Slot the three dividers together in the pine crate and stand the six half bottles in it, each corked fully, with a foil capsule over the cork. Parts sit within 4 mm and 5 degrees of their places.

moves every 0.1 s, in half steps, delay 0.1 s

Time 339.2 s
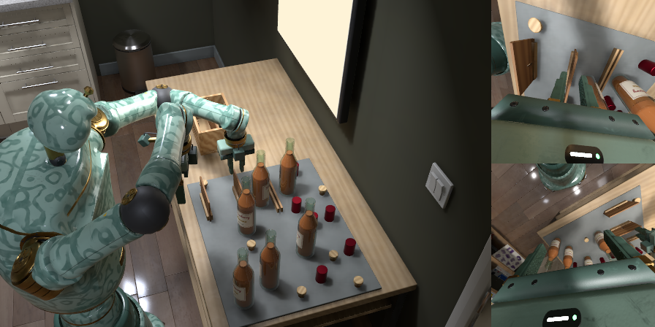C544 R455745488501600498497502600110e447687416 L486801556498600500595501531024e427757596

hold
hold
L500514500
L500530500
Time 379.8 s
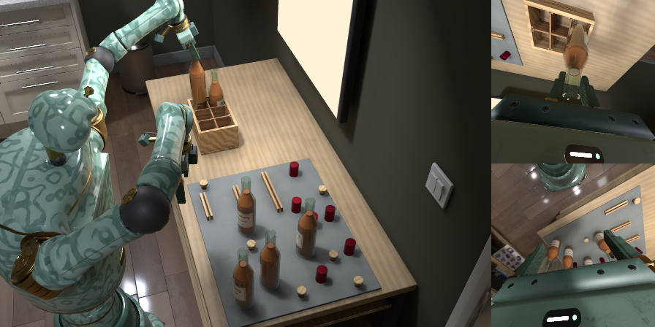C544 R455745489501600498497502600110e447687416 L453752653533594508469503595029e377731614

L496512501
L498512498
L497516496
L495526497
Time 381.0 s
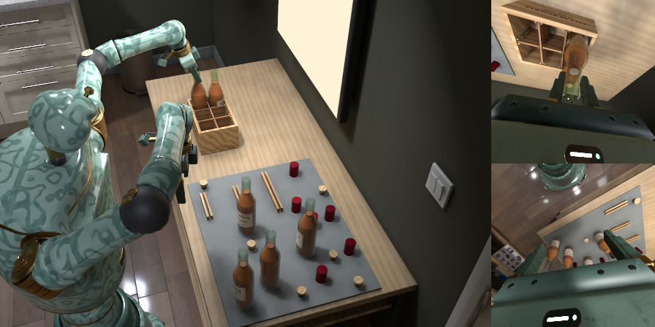C544 R455745489501600498497502600110e447687416 L453777653533594508469503595029e370733613

L498514498
hold
L496502499500500502500
hold
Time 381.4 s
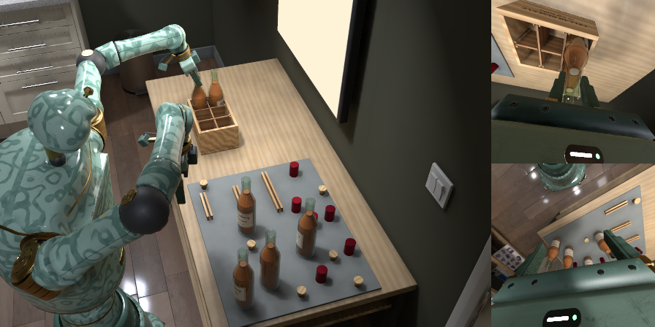C544 R455745488501600498497502600110e447687416 L453780653533594508469503595029e370733613

hold
L498496500500500500500
hold
hold
hold
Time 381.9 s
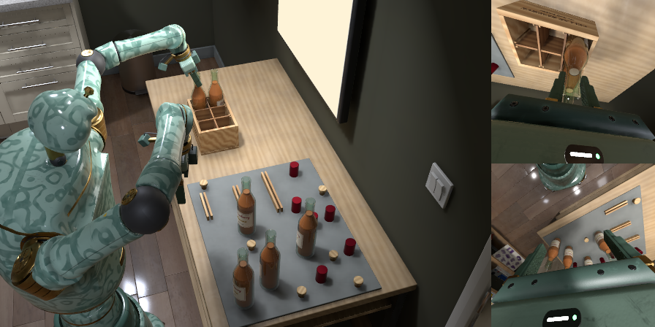C544 R455745489501600498497502600110e447687416 L453780653533594508469503595029e370733613

L498494498
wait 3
L500494498500500500518
L500498498
hold
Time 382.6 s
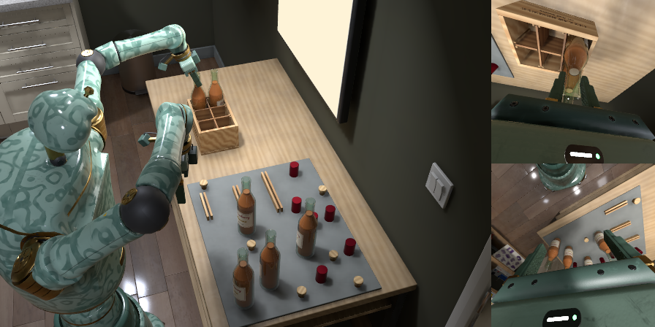C544 R455745489501600498497502600110e447687416 L452780653533594508469502595033e370733613

hold
hold
L498492500
L498480500
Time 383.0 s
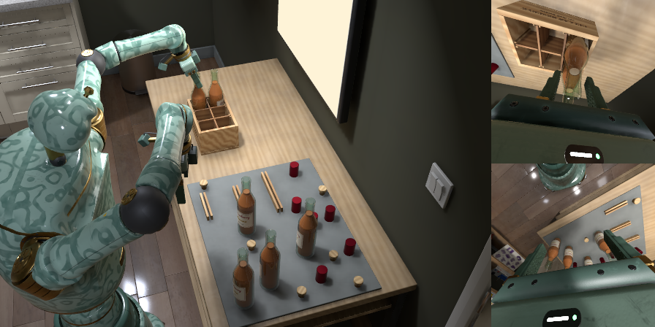C544 R455745488501600498497502600110e447687416 L452780653533594508469503595047e370733613

L500456498500500502500
L501430494
L506418477500502500500
L514418455500504500500
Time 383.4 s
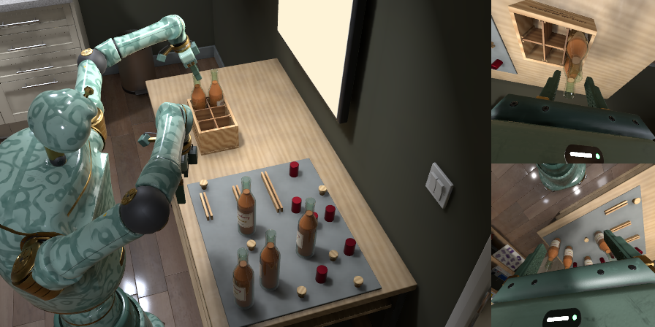C544 R455745488501600498497502600110e447687416 L452768652532594508469502595047e371733613

L522432431500508500500
L531452413500510500500
L535468400500512500500
L536476392498514500500
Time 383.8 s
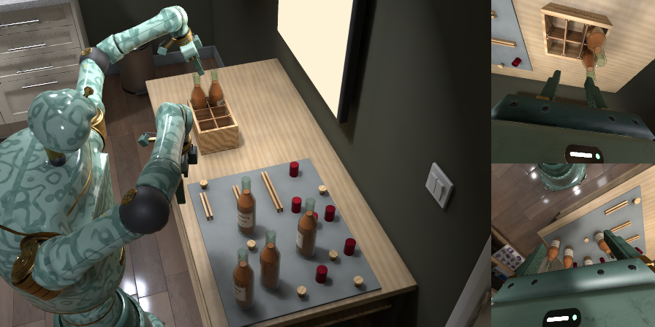C544 R455745488501600498497502600110e447687416 L458756636533594507475502597047e373731613

L535484388498514500500
L538488390498514500500
L538492390498514500500
L536496390498514502500
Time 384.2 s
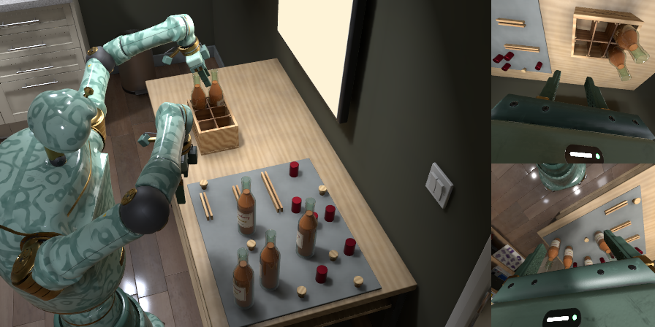C544 R455745488501600498497502600110e447687416 L466752613534594503485502599047e378731614

L536498390498514500500
L534500393500512500500
L532502393500512500500
Re500500500 L532502391498514500500e569498490
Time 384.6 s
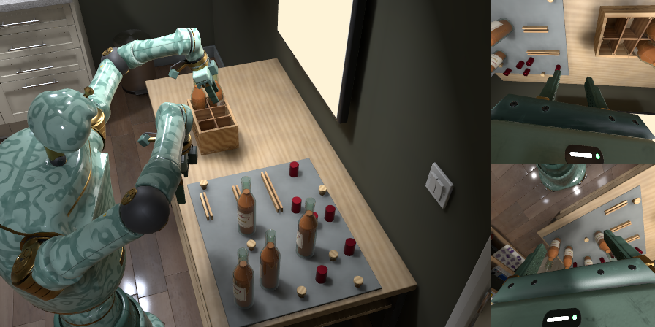C544 R455745488501600498497502600110e447687416 L473752590533594501494501600047e390732614

L533504389498514500500
L534504391500514500500
L536506392500514500500
L538502392498512498500
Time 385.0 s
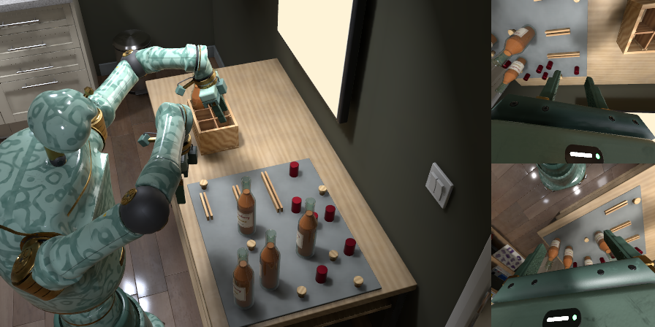C544 R455745488501600498497502600110e447687416 L480753566532595497504501600047e406732610

L536502394498512498500
L534506394500514500500
L534510394500514500500
L533512397498512498500
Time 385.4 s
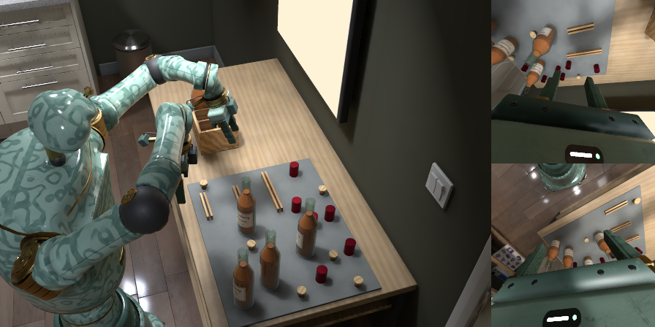C544 R455745488501600498497502600110e447687416 L488754544532595494513501599047e425731601

L531516399498510498500
L528524406500508500500
L523530423500506498500
L516538442
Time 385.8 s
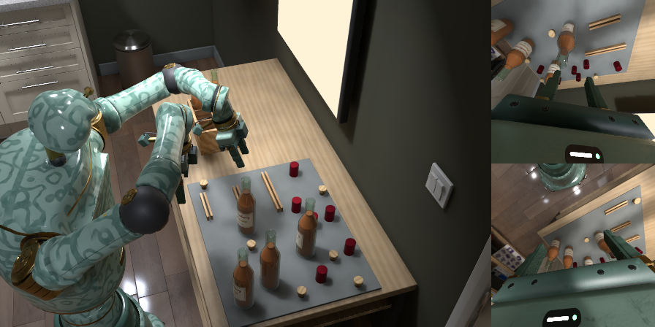C544 R455745488501600498497502600110e447687416 L495759522531595492520502598047e440731589

L509536468
L504530489
L500518500
hold
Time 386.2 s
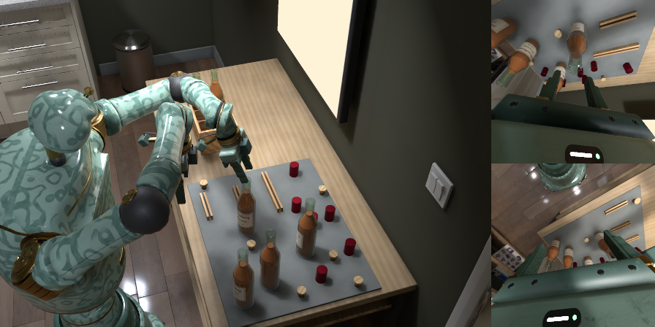C544 R455745488501600498497502600110e447687416 L496766517532594491521502598047e445736583

hold
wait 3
L498502502
hold
hold
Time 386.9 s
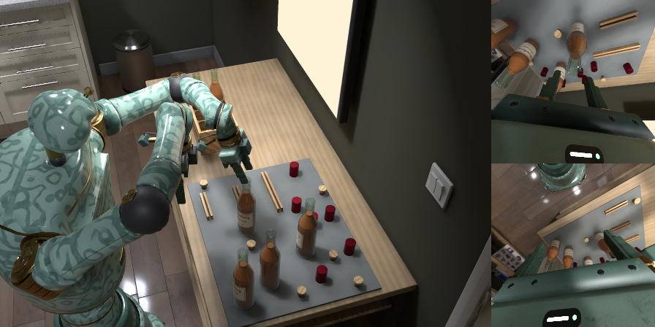C544 R455745488501600498497502600110e447687416 L496767517532594491521502598047e444736584

L500500500
L502508500500502500500
L504520497
L502534498e500530498
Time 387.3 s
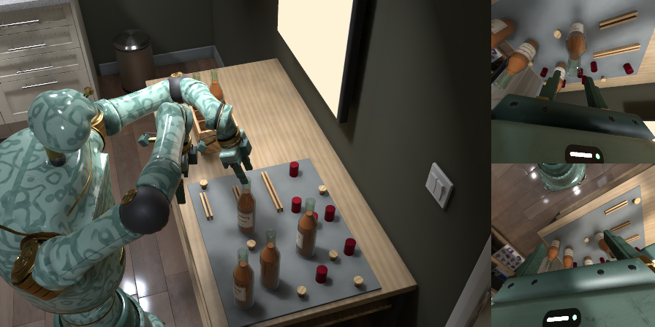C544 R455745488501600498497502600110e447687416 L496767517532594491521502598047e444737584

L500542500
L500540500
L500534500
L500526500
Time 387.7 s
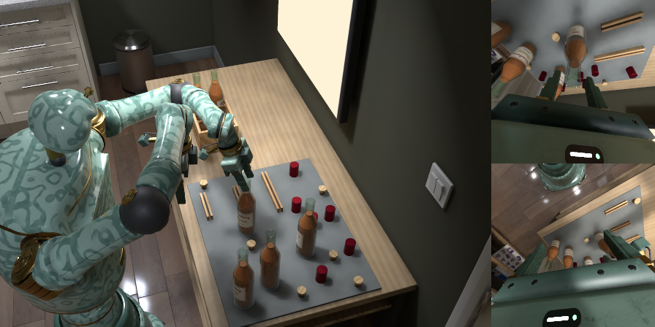C544 R455745488501600498497502600110e447687416 L497776517532594491522502598047e444743584

L500516500
hold
L498502500
L498500498500500500460
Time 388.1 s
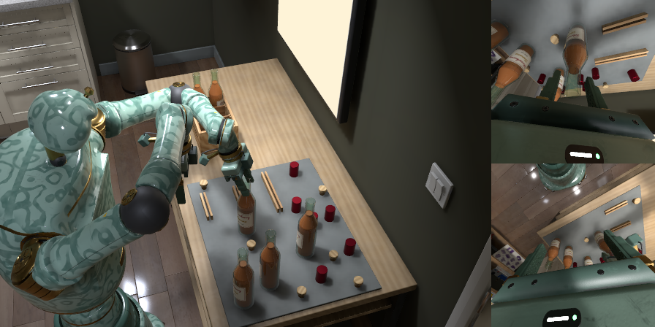C544 R455745488501600498497502600110e447687416 L497780517532594491522502598047e443746584

L498500498500500500460
L500498500500500500471
hold
L500496500
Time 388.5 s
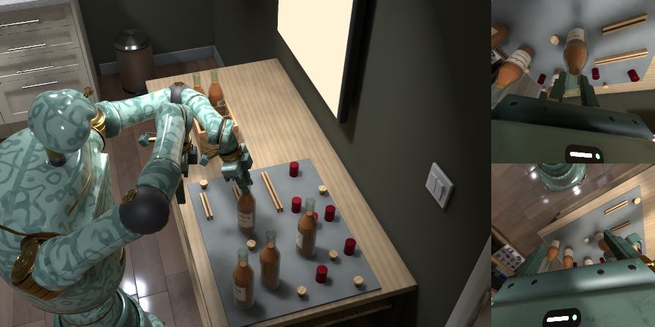C544 R455745488501600498497502600110e447687416 L497780517532594491522502598028e443746584

L500486500
L499472504
L495454519
L490442538500498498500
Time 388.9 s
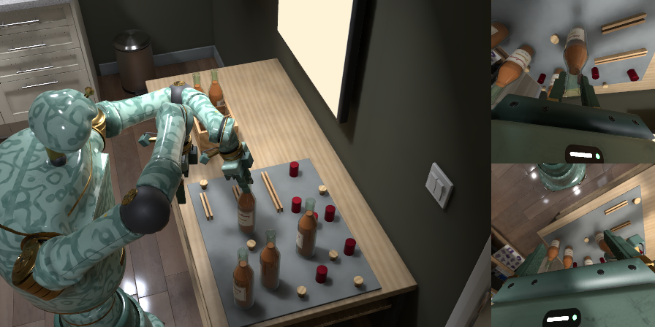C544 R456745488501600498497502600110e447687416 L497778517531594491522502598028e444744584

L484442562500494498500
L482448580500492500500
L482456593500488500500
L481460599500486500500
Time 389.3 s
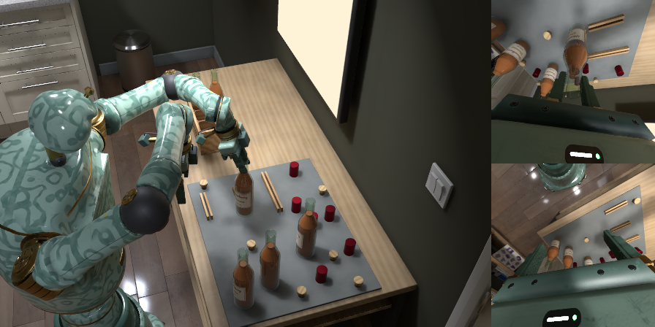C544 R455745488501600498497502600110e447687416 L495767529532594491519503598028e437738592

L479464599500486500500
L480464603502486498500
L480466605502486498500
L480468605500486500500
